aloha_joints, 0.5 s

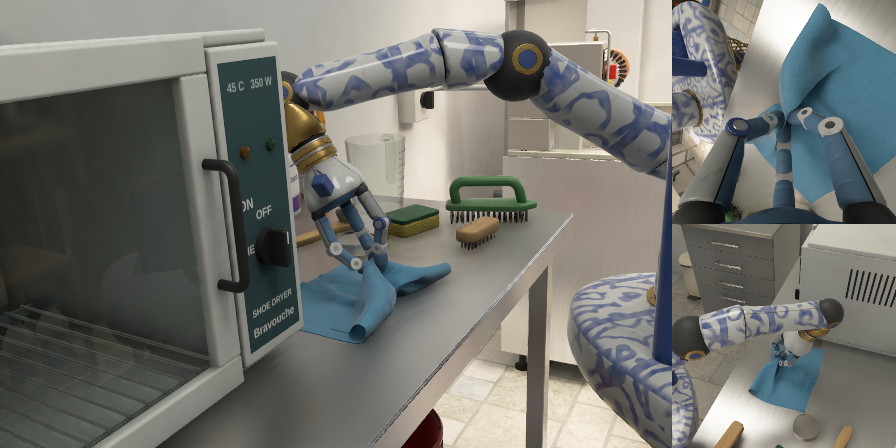R joints -68 50 20 52 5 104 40, 104 495 61, -37 -36 -85, 61 60 -52, 4, tips 0 -8 147, 10 6 147, -10 6 147. Torso joints 405. Camera -704 714 374, 93 -20 -30, -23 -97 -7
[-1.189, 0.869, 0.345, 0.908, 0.082, 1.823, 0.705, 0.03, 0.000, -0.008, 0.147, 0.010, 0.006, 0.147, -0.010, 0.006, 0.147, 0.405]

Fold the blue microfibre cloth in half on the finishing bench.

[-1.198, 0.891, 0.322, 0.837, 0.034, 1.793, 0.683, 0.01, 0.000, -0.006, 0.146, 0.009, 0.005, 0.147, -0.009, 0.005, 0.147, 0.405]
